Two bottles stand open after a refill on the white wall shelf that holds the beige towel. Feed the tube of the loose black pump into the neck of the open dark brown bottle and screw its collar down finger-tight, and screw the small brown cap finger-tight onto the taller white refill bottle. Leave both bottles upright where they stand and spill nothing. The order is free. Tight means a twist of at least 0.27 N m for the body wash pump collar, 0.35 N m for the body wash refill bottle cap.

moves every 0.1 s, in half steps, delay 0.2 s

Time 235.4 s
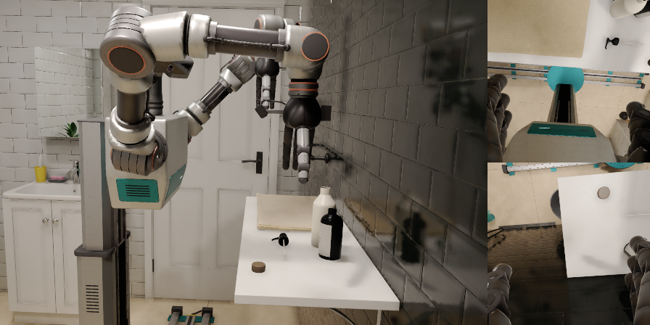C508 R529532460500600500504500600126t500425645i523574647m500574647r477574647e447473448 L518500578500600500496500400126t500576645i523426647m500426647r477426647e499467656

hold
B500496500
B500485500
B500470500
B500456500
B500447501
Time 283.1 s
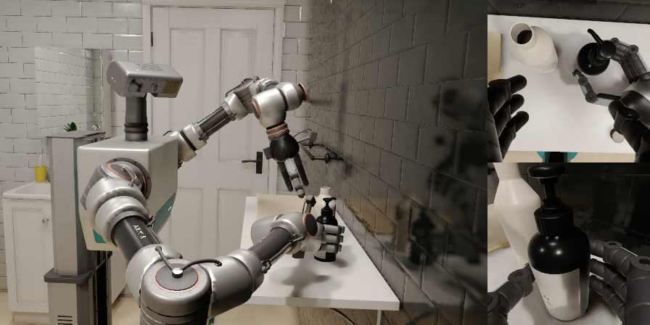C508 R557582507568523570572500431051t500458645i523526646m500527646r477527646e477573394 L538555522542590495489500401096t500556645i523446647m500442647r477446647e507492607

R511506512t500510499i500495499m500495499r500495499 L495548563485542465500
R505508503500498500500t500499500i500501500m500501500r500501500 L499546562482542465500
Rt500499500i500501500m500501500 L509544559480542465500
R500504500500498500500t500498500i500501500m500502500r500502500e500490497 L522542552477542467500e473590630
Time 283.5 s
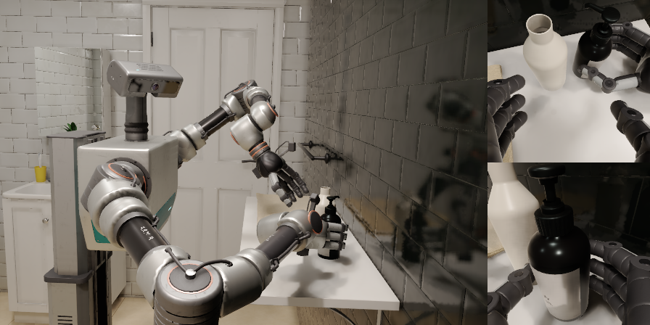C508 R560582510567522570572500431052t500458645i523527646m500528646r477527646e480574397 L537565535561573471458499409096t500557645i523445647m500444647r477445647e504496630

R500504500t500498500i500502500m500502500r500502500 L537542548474542470500e462604627
R497502497t500495500i500507500m500507500r500507500 L545538545472540471500
R487498485t500489500i500520499m500516500r500517500 L541532541476534476500e456602589
R473494473t500485500i500522500m500521500r500521500 L533524532481526482500e465582563
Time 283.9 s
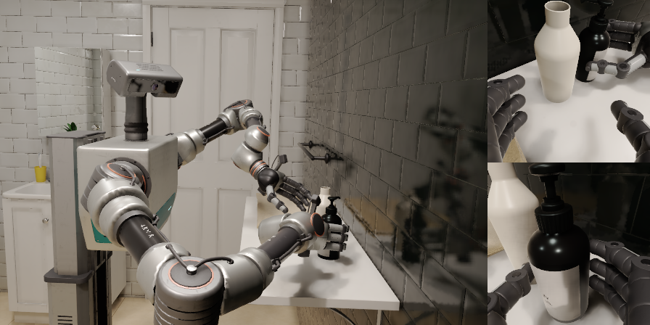C508 R560583511566522571573500432057t500455645i523529647m500530646r477529646e481573396 L541574545562549439431499428096t500557645i523444647m500444647r477445647e499515658

R456492456t500484500i500521500m500520500r500521500 L520514517489514491500e481552533
R447488446497500503500t500501501i500495500m500495500r500495500 L508506506495506497500e492526512
R441484448489500512500t500517500 L503500500e497510505
R439478461480498520500i500489500m500489500r500489500
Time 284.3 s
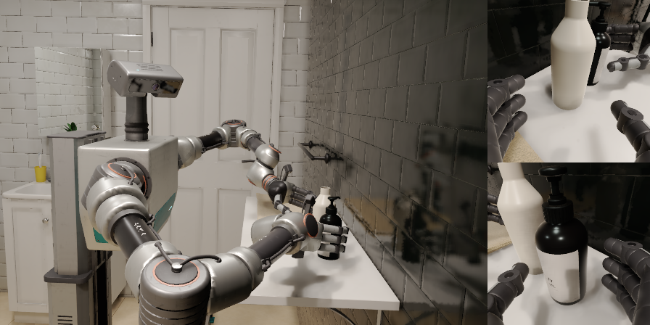C508 R553582503567523571573500432092t500441645i523552647m500551647r477551647e470568389 L548579552554532422418500443096t500557645i523444647m500444647r477445647e491533672

R441474475468498531500i500491500m500495500r500495500
R440470483459498539500i500495500m500495500r500495500
R439470485456498541500t500503500i500495500
R439470485455498540500t500504500i500497500m500495500r500496500
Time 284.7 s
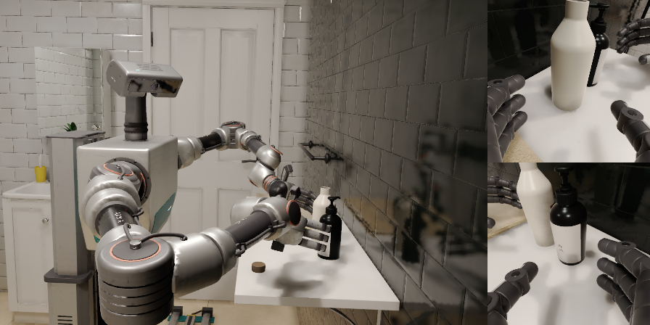C508 R540577495561546565573500431064t500458645i523538647m500539647r477539647e466556385 L548579552553531421417500444096t500557645i523444647m500444647r477445647e491533673

R440470486455498540500t500505500
R440470486455500542500t500501500i500499500m500499500
R440470486453500544500t500505499i500496499m500496499r500496499e573434550
R443474486453500541500t500502500i500499500m500500499r500499500
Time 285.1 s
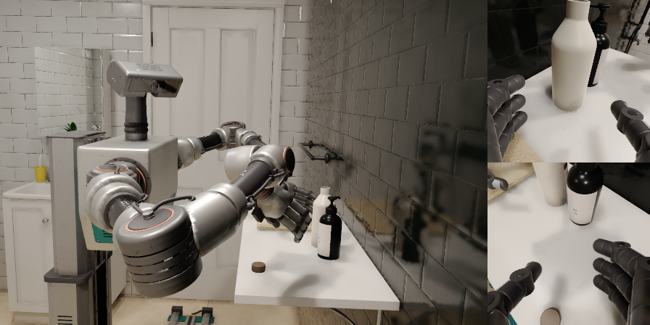C508 R527572492544576548573500432056t500461645i523535647m500535647r477535647e473548389 L548579552553531421417500444096t500557645i523444647m500444647r477445647e491533673

R451488490453498541500t500505499i500497499m500498499r500497499
R465504494458498540500t500501500i500501500m500501500r500501500 L500500500
R482516497467500532500
R494522500474500522500
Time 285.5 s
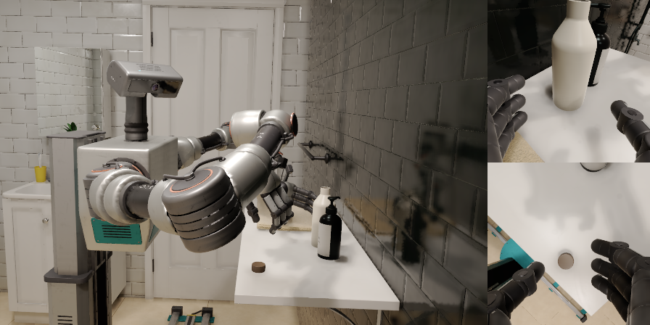C508 R514568488517597519573500432051t500464645i523533647m500533646r477533646e488536399 L548579552554531421417500444096t500557645i523444647m500444647r477445647e491533673

R498516501486500512500
R498506501495500504500
hold
hold
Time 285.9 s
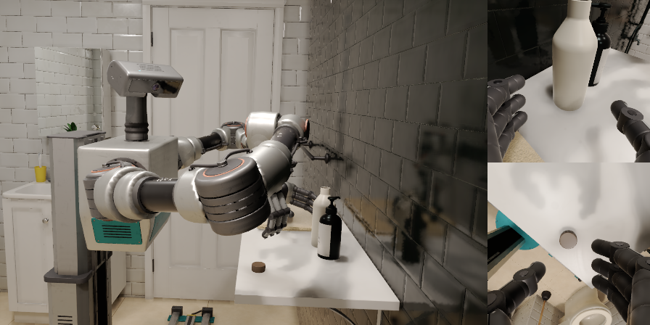C508 R512572487500600501573500432051t500465645i523533646m500533646r477534646e496534408 L548579552553531421417500444096t500557645i523444647m500444647r477445647e491533673

hold
R501514502
R500532500
R502558499
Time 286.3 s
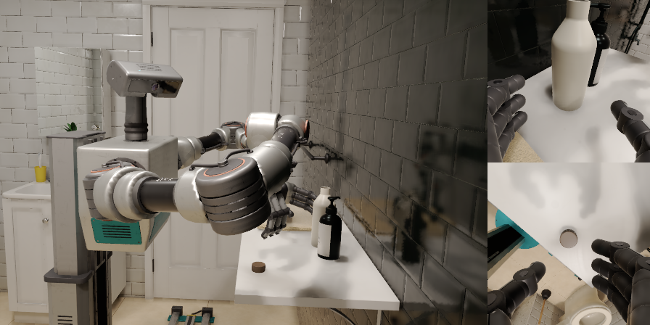C508 R512572487500600500573500432051t500465645i523533646m500533646r477534646e497534408 L548579552553531421417500444096t500557645i523444647m500444647r477445647e491533673

R502576499
R500576500e498528494
R500562500t500503500i500498500m500498500r500498500e496524493
R500544500t500508500i500492500m500492500r500492500
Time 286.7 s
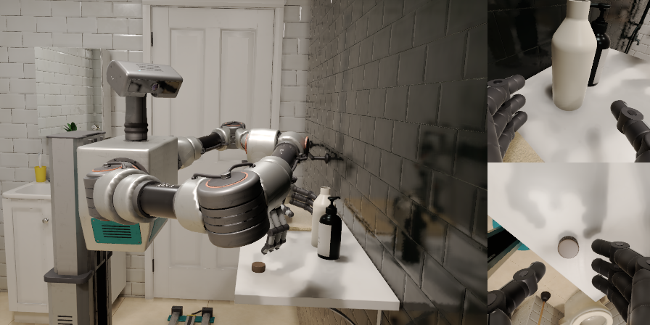C508 R512584487500600500573500432051t500465645i523533646m500533646r477534646e497541407 L548579552553531421417500444096t500557645i523444647m500444647r477445647e491533673

R500530500t500512500i500488500m500489500r500488500
R500516500t500512500i500488500m500489500r500488500
R500506500t500503500i500499500m500500501r500500501
Rt500509497i500496499m500496499r500496499
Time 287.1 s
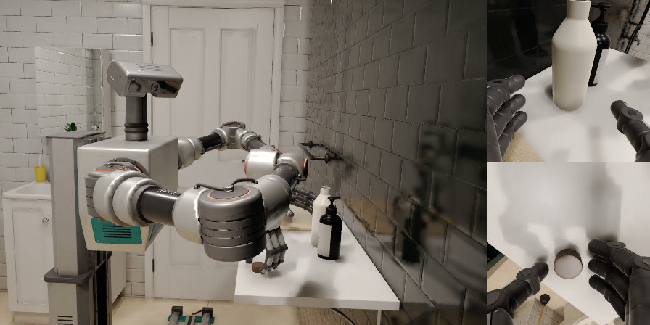C508 R512595487500600500573500432036t500472645i523526646m500526646r477526646e496545406 L548579552553531421417500444096t500557645i523444647m500444647r477445647e491533673

Rt500520492i500490497m500489497r500490497
Rt500532485i500482494m500481494r500482494
Ri500484495m500480494r500484495
Rt500524488m500474491r500489496
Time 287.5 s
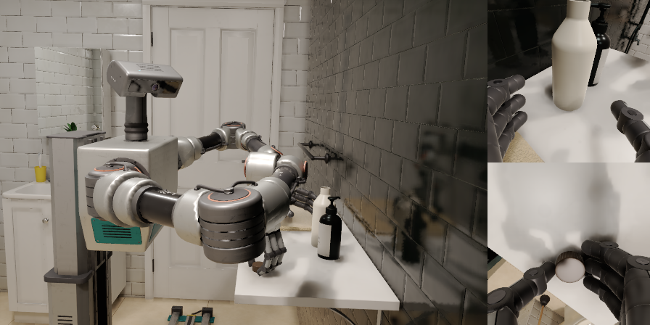C508 R512595487500600500573500432028t500479643i523521646m500524646r477521646e496546406 L548579552553531421417500444096t500557645i523444647m500444647r477445647e491533673

Rt500519491i500496499m500471491r500494498
Rt500514494i500501501m500474493r500500501
Rt500510497m500476494r500505503
R500500500t500507498i500504502m500478494r500507503 L502500499
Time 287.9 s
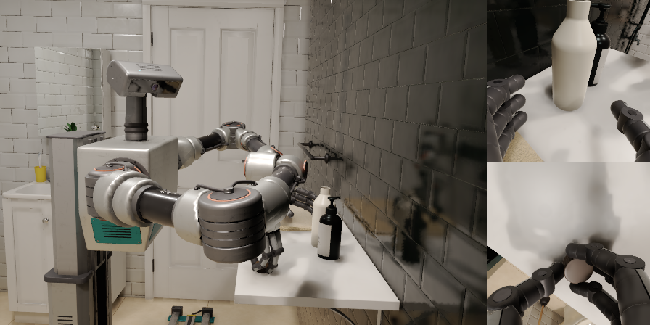C508 R512595487500600500573500432025t500488641i523506641m500531648r477506641e496545406 L548579552553531421417500444096t500557645i523444647m500444647r477445647e491533673

R500488500t500505499i500504502m500479495r500508503 L508502491
R502472499500498500500t500503499i500505502m500481495r500509503 L516502478
R503444500500492500500t500502500i500505502m500482496r500508503 L525502462e537518470
R503420503500484500500t500502499m500484496 L533504450
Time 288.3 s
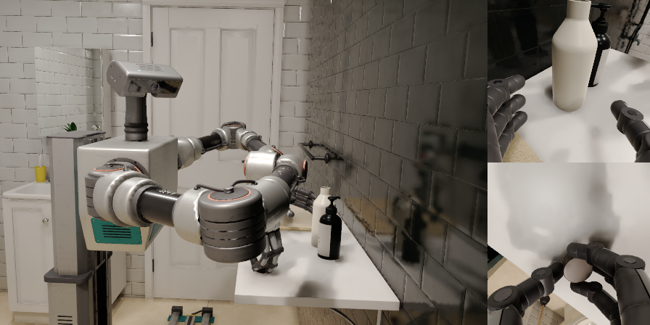C508 R512593487500600500573500432026t500486643i523508643m500530648r477510643e496544406 L549579551554531421417500444096t500557645i523444647m500444647r477445647e494534671

R505404506500474500500t500502499i500504501m500484496r500501500 L537506448
R508396506498466501500t500503499i500503501e503436516 L533506452t500495500i500503500m500503500r500503500
R508394506498464501500m500485496e493414517 L523506466t500490500i500508500m500508500r500509500
R507394508500464500500t500509497i500500501m500485495r500498499e486410518 L514504480t500487500i500512500m500512500r500512500
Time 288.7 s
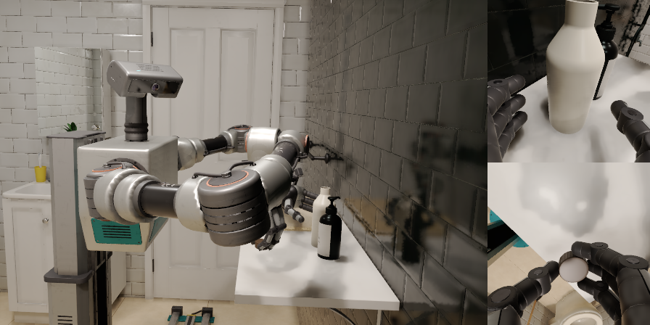C508 R513578488500600500581500441027t500481644i523512644m500526648r477516646e497538408 L556580541553531421417500444096t500557645i523444647m500444647r477445647e502536664

R505394509500464500500t500511496i500498499m500485495r500498499e480410517 L508502491i500512500m500512500r500512500
R511400512500464500500i500498499r500497499e483418523 L502502496i500512500m500512500r500512500
R528422523500464500500r500498500e494432535 Lt500496500i500512500m500512500r500512500
R547446538500464500500m500484495e512452550 Lt500496500i500512500m500512500r500512500
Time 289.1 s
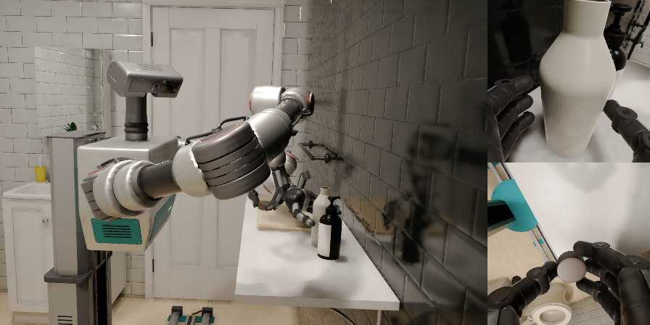C508 R514554489500600500594500466027t500480644i523514645m500524647r477514644e495518412 L559581536553531421417500444076t500547645i523455647m500454647r477455646e506538658

R565474555500464500500e527466564 Lt500494500i500512500m500512500r500512500
R575494567500462500500e534472574 Lt500491500i500511500m500512500r500499500
R581500570499462498500e540486582 Lt500494500i500502500m500501500r500502500
R582500572500464497500e544500586 Lt500479497i500506498m500506498r500508498
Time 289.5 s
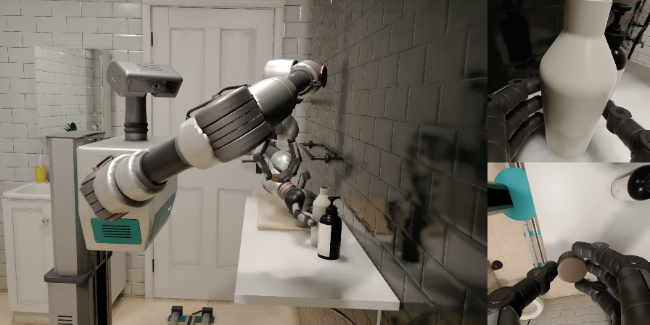C508 R523541497499600500600501493027t500480644i523513644m500525647r477513644e497507423 L559581536554531421417500444059t500544645i523467647m500467647r477467647e506538658

R582500572502464499500e543506588 Lt500467492i500513496m500513496r500516496
R582498572502464499500e538506592 Lt500464489i500517495m500517495r500518495
R578498570500466497500e530506594 Lt500464489i500520495m500519495r500520495
R571500565500468497500e524508594 L500500500t500464489
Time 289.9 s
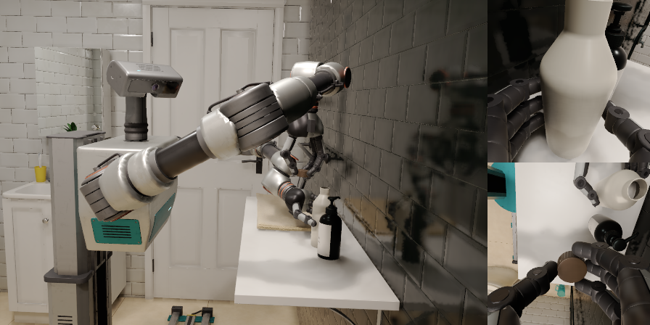C508 R543540515498600500597502524027t500480644i523513644m500525647r477513644e508506447 L559581536554531421417500444056t500541645i523468647m500468647r477467646e506538658

R552506547500476497500 L500500500m500520495
R532514528500486497500t500510497
R515516511
R504514502
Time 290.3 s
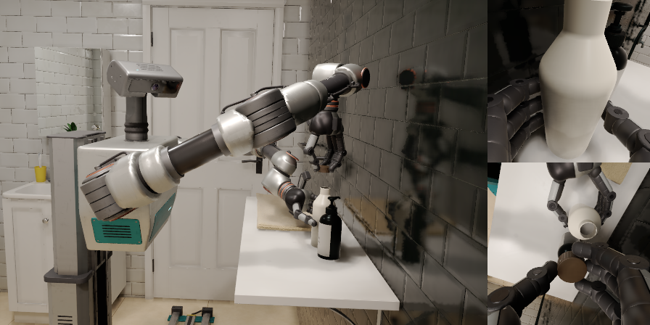C508 R556540526499600500590501543027t500480644i523513644m500525647r477513644e511507461 L559581536554531421417500444056t500541645i523468647m500468646r477467646e507538658

hold
R500504500502500499500
Rt500509497m500485495r500501500
Ri500501501m500485496
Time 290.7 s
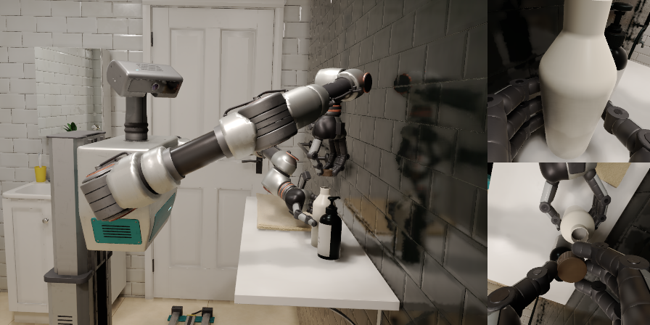C508 R558543528500600500589501545027t500480644i523513644m500525647r477513644e512508463 L559581536554531421417500444056t500541645i523468647m500468646r477467646e506538658

Rt500508498
hold
R501500502
R502506506
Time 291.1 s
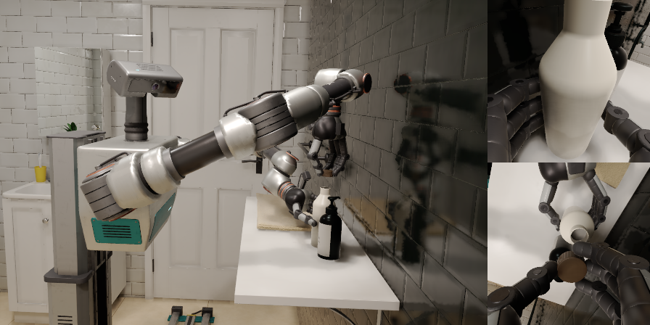C508 R558543528500600500589500545027t500480645i523514645m500525647r477513645e512509462 L559581536554531421417500444056t500541645i523468647m500468646r477467646e506538658

R503512513
R503522521m500486496
R503530527t500508498m500487497
R503532521t500507498r500501501
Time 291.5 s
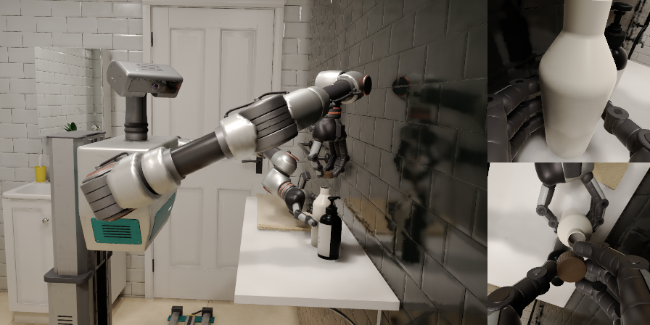C508 R558545530500600500589500545027t500480645i523514645m500524647r477513645e513509463 L559581536554531421417500444056t500541645i523468647m500468646r477467646e506538658

R502528511m500487496
R500522503t500506498i500501500m500488496
R500518500r500501500
R502512499t500505498m500489497
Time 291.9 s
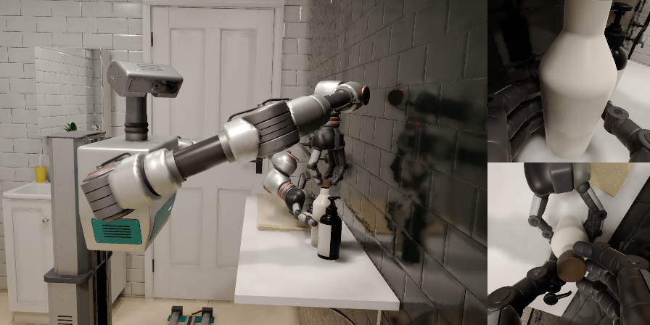C508 R559551534500600500589500545027t500480645i523514645m500525647r477514645e514512466 L559581536554531421417500444056t500541645i523468647m500468646r477467646e506538658

R500508500
R500504500t500507498m500488497
Rt500509497i500499500m500487496r500499500
Rt500510497m500486496r500498500
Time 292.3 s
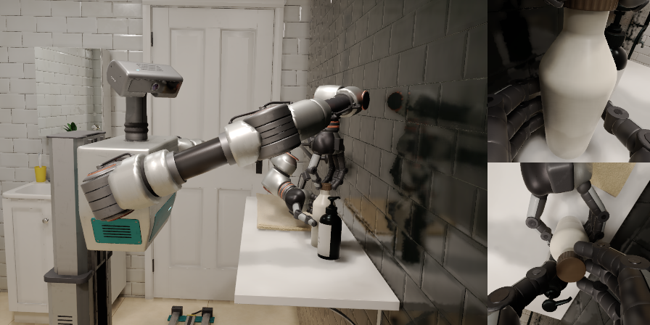C508 R559554534500600500589500545027t500479645i523515645m500524647r477515645e515514465 L559581536554531421417500444056t500541645i523468647m500468646r477467646e506538658

hold
hold
R500502500t500515495i500496499m500483495r500496499
R500506500t500521491i500493497m500480493r500494497
R500508500
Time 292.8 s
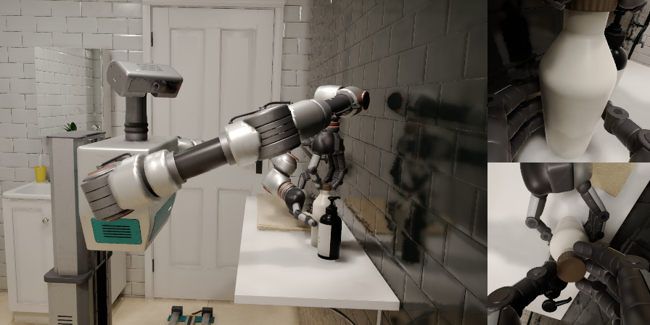C508 R559554534500600500589500545027t500480645i523513645m500524647r477513645e515514465 L559581536554531421417500444056t500541645i523468647m500468646r477467646e506538658

R500508500500502500500t500519492i500496499m500478493
R500506500500516500500t500517493r500498500
R500504500500534500500r500499501
R501504502500564500500
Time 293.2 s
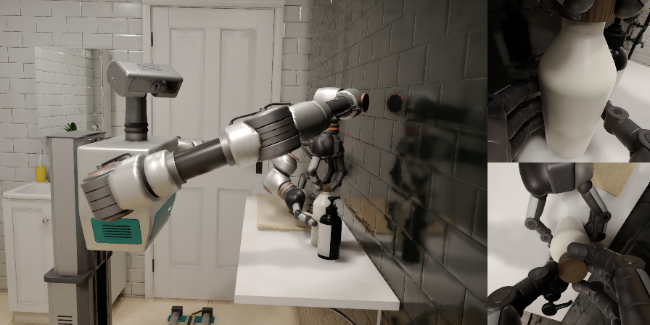C508 R559555534500600500591500541026t500481644i523507643m500525647r477509643e515514465 L559581536553531421417500444055t500541645i523468647m500468646r477467646e506538658

R503502503498590501500t500515495i500502501m500479494r500501501
R503504503498602501500t500514495m500481494r500501500e494488505
R503504503500606500500t500512496i500503501m500482495r500502500
R503504503500606500500
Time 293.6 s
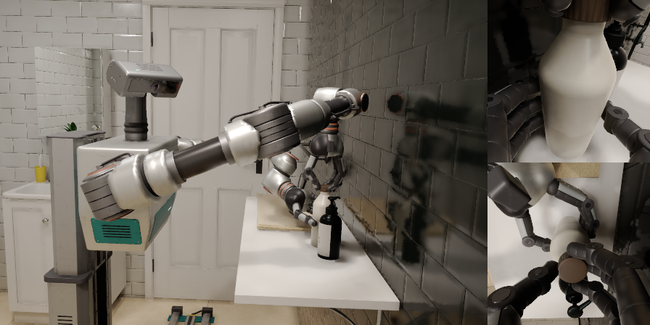C508 R559555534500600500600500492026t500481645i523508644m500525647r477510644e515513465 L559581536553531421417500444055t500541645i523468647m500468646r477467646e507538658

R503504503501606502500t500512496m500481495
R505504503501606502500t500513495m500480494
R504504502500604500500t500514495i500499500e494486505
R504504502500604500500r500499500
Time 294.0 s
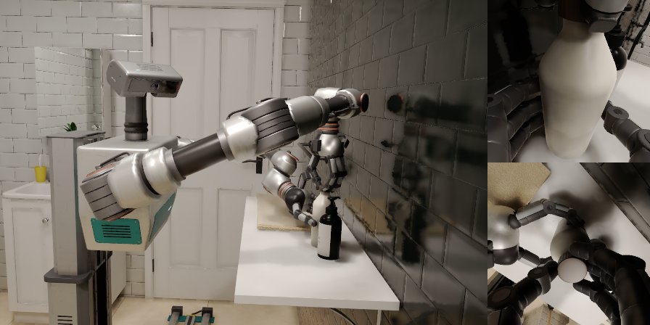C508 R559555535500600500564500423026t500481645i523510644m500525647r477511644e514511466 L559581536553531421417500444055t500541645i523468647m500468646r477467646e507538658

R504504502500606500500
R506504500500606500500
R504504499500604500500t500513495i500501500r500501500
R504504499500604500500t500512496m500482495r500502501
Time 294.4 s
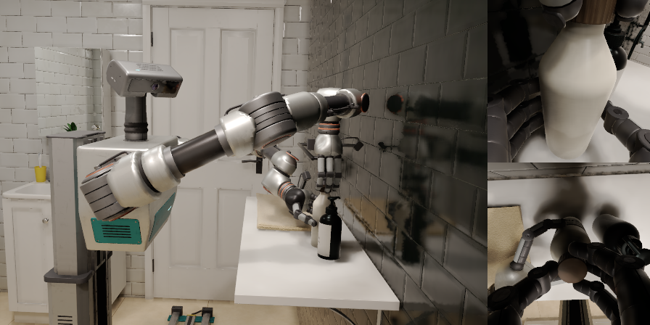C508 R560555535500600500490500401026t500481645i523509644m500525647r477511644e513508467 L559581536553531421417500444055t500541645i523468647m500468646r477467646e507538658

R504504499502606499500e492484499
R505504496502606499500t500513495m500480494r500501500
R502504496500606500500
R503504497500606500500
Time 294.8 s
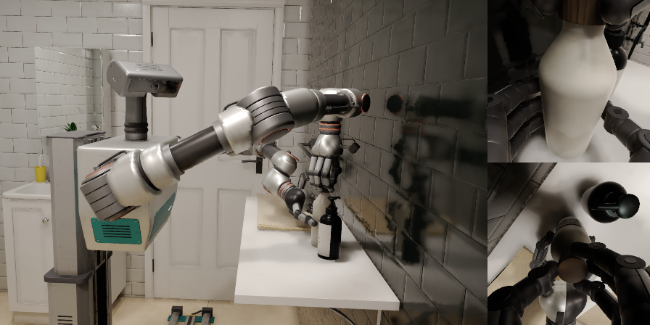C508 R560555534500600500422500437026t500481645i523510644m500525647r477512645e511506468 L559581536553531421417500444055t500541645i523468647m500468646r477467646e506538658

R503504497500604500500
R500504497500604500500t500514495i500499500r500499500e489480502
R500504497502606499500m500479494r500497500
R500504497502606499500
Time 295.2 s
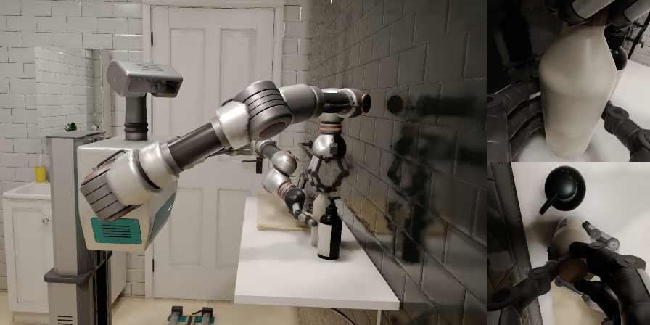C508 R560556534499600500401499511026t500481645i523510644m500525647r477512644e510503468 L559581536553531421417500444055t500541645i523468647m500468646r477467646e507538658

R500502497500604500500r500498499
R499504498500604500500t500512496i500501500m500483495r500500499
R497504500499606498500t500510497i500502501m500484496r500501500
R497504500500606500500t500510496i500502500
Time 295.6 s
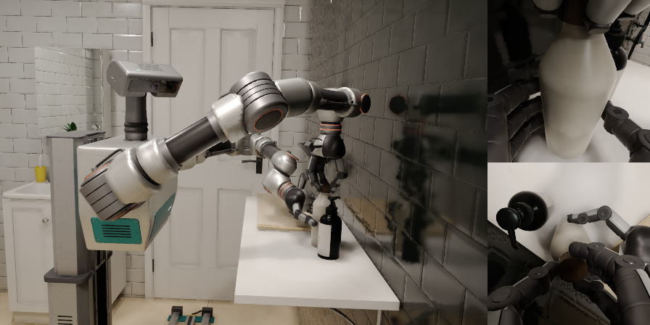C508 R560556533500600500447500585026t500481645i523509644m500525647r477510644e507498469 L559581536553531421417500444055t500541645i523468647m500468646r477467646e507538658

R497504500500602500500t500511496i500501500m500480494e495494504
R498504501498588501500m500481495
R500504500500570500500t500512496
R500504500500542500500t500513495m500481494r500499499
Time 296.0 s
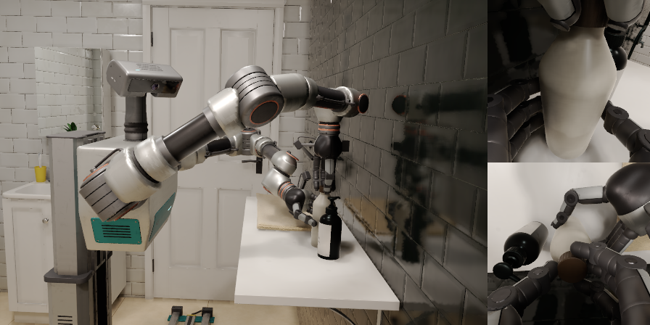C508 R559556533500600500511500599026t500481645i523511644m500525647r477511644e505496469 L559581536553531421417500444055t500541645i523468647m500468646r477467646e507538658

Ri500499499
hold
Rt500514495i500499500m500480494r500499500
hold
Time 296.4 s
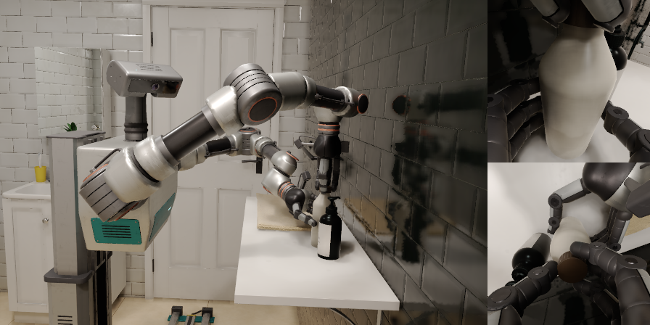C508 R559556533500600500536500593026t500481645i523510644m500525647r477510644e504495470 L559581536553531421417500444055t500541645i523468647m500468646r477467646e507538658

hold
R503502500500504500500t500508498m500489498
R503502500500506500500t500499500m500499500r500500499
R500502500499506498500i500501500m500501500r500501500
R500504500t500498500i500502500m500502500r500502500
R501504502498492501500t500498500i500503500m500502500r500503501
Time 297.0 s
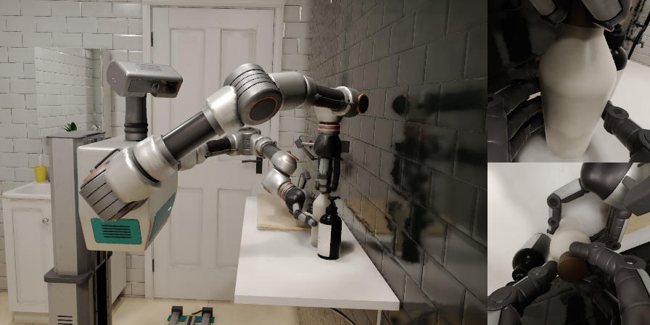C508 R559556533500600501538499592027t500480645i523510644m500525647r477510644e504495470 L559581536553531421417500444055t500541645i523468647m500468646r477467646e507538658

R501502502498472501500t500497500i500504500m500502500r500504500
R501500502500440500500t500491499i500513501m500507499r500513501
R501498502500410500500t500487499i500519502m500511499r500518502
R501500502500398500500i500517502m500508499r500517502
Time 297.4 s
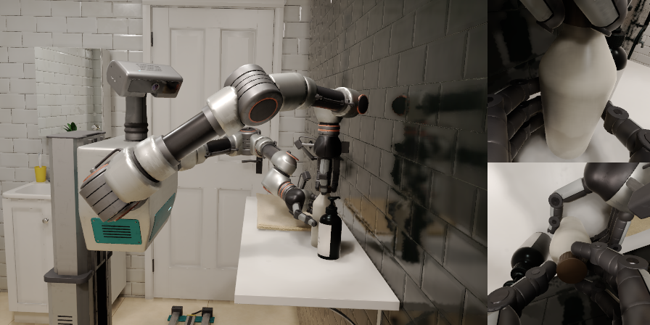C508 R559556533500600500530500595032t500478645i523512644m500528647r477513644e505495470 L559581536553531421417500444055t500541645i523468647m500468646r477467646e506538658

R501500502500394500500t500493500i500512501m500503500
R500500503500392500500i500506501m500498500r500506501
R501500504500394500500m500496500e509514498
R501500502498394501500m500497500
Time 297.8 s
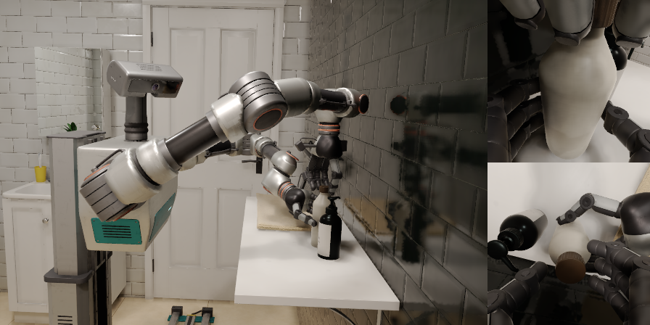C508 R559556533500600500458500591052t500466645i523530646m500537647r477530646e507499468 L559581536554531421417500444055t500541645i523468647m500468646r477467646e506538658

R501500502500392500500
R501500502500392500500
R501500502500394500500
R501500504500394500500
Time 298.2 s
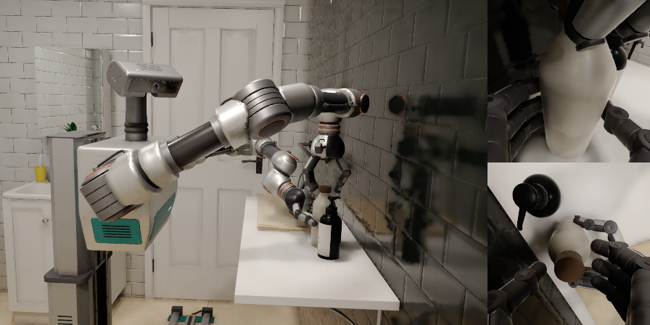C508 R560556534500600500405500532050t500466645i523533647m500533647r477533647e510503467 L559581536554531421417500444055t500541645i523468647m500468646r477467646e506538658

R500500503500394500500t500503500i500497500m500497500r500497500
R501500502500394500500t500508500i500491500m500492500r500491500e504508502
R501500502500398500500t500512500i500488500m500488500r500488500
R500500503500416500500t500512500i500488500m500488500r500487500
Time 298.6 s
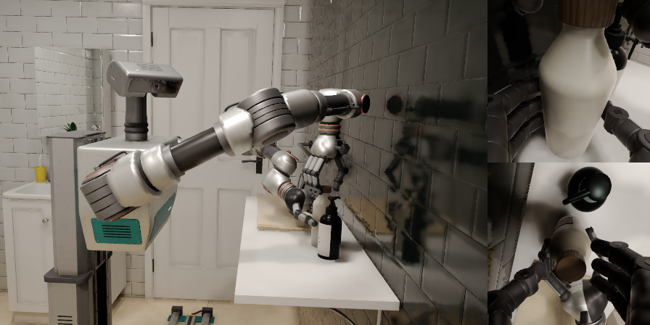C508 R560556534500600500417500444048t500467645i523532647m500532647r477532647e512507467 L559581536554531421417500444055t500541645i523468647m500468646r477467646e506538658

R500500500500440500500t500512500i500488500m500488500r500488500
R500500500500468500500t500507500i500494500m500501500r500494500
Rt500499500i500494500m500502499r500495500
R501502502500502500500t500511496i500495498m500490497r500495498
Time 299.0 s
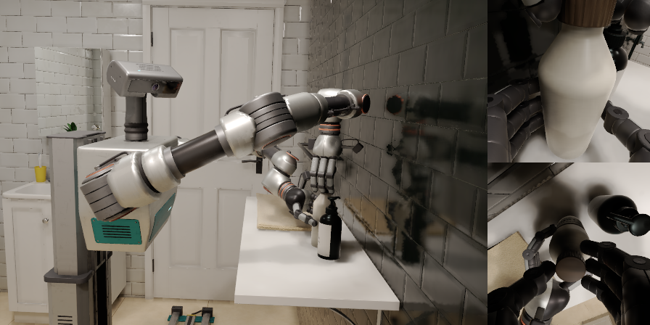C508 R560556534500600500457500410029t500477645i523520647m500525648r477519647e513509467 L560581536554531421417500444055t500540645i523468647m500468646r477467646e506538658

R503502500500512500500t500522489i500490495m500481494r500489495
R502500499500540500500t500531483i500486493m500476492r500485493
R502500499500570500500t500528485m500476492
R502500499499588498500t500528486m500472491r500492497
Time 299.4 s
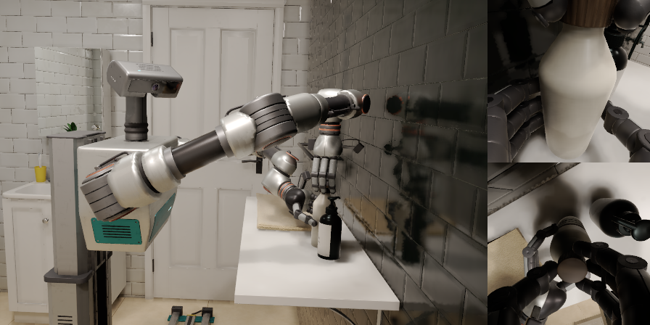C508 R560556535500600500457500409027t500481644i523512645m500526647r477512645e513509467 L559581536554531421417500444055t500541645i523468647m500468646r477467646e507538658

R500498497499598498500t500526486i500497499m500469489r500498499
R500498497502602499500i500498500m500468489r500500501e492482497
R502500496502602499500r500501501
R499500496500600500500
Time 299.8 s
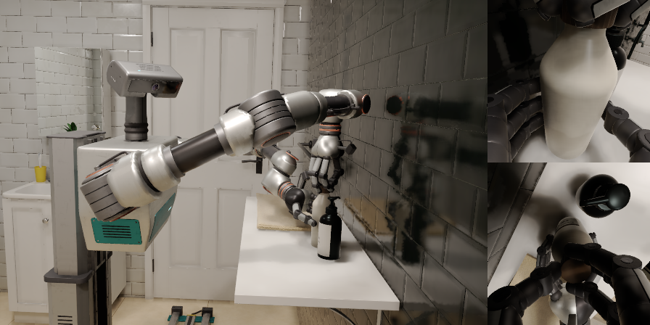C508 R560556534500600499413499452025t500485643i523504641m500528647r477502641e512507468 L559581535554531421417501444056t500541645i523469647m500468646r477467646e507538658

R500498497500600500500
R500500497502602499500
R497500497500602497500e487478501
R497500497499602498500
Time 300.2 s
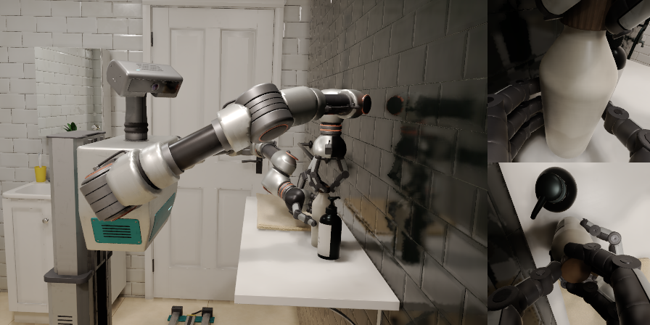C508 R560556534499600500403499526025t500485643i523505642m500528648r477503642e510504468 L559581536554531421417501444056t500541645i523468647m500468646r477467646e506538658

R497500500500598500500t500525487m500467488
R500500500500586500500
R499500498500570500500
R500500500499540498500t500525487i500501501m500464486r500497499
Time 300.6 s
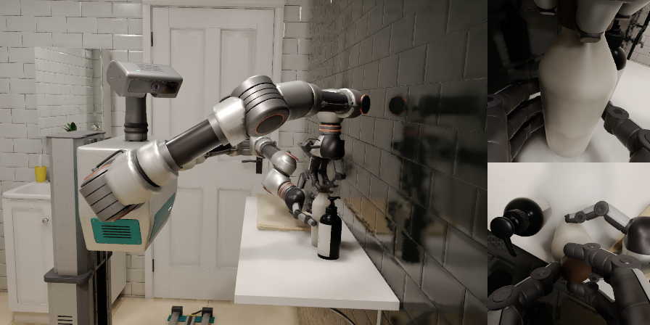C508 R560556533500600500448500586026t500485643i523504642m500529648r477503642e508500468 L559581536553530421417500444055t500540644i523468647m500468646r477467647e506538658

R501500502499516498500
R501500502i500503502m500463486
hold
Rr500499500
